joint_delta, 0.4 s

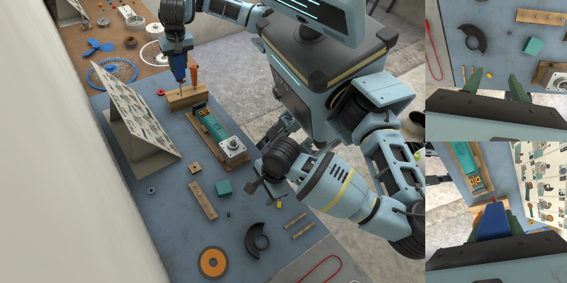R joints 124 50 -78 110 101 -105 -30, 458 -244 264, 0 -1 -100, 100 4 0, 42. L joints 119 70 -88 131 -86 93 -119, 375 301 167, 0 0 -100, 1 -100 0, 56. Torso joints 416. Base. Camera 661 527 861, -25 -54 -81, -92 39 3

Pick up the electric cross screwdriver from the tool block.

R501500500500501499500490 L500500500500500500500500 B500563500
